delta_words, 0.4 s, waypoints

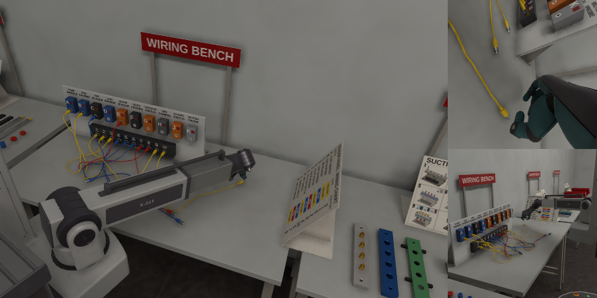R 132 984 1183, 37 89 25, -58 1 82, 10, tips 18 28 104, 18 68 106, 6 36 87, -9 31 78, -19 32 70. Base. Camera 1047, 4 58 81, 100 -6 0

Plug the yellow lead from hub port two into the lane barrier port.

R left 25 up 5 near 5 tipnear 7 cw 20 tipleft 8 open 1t500499500i500500500m500501500r500500500l500500500 B500499500
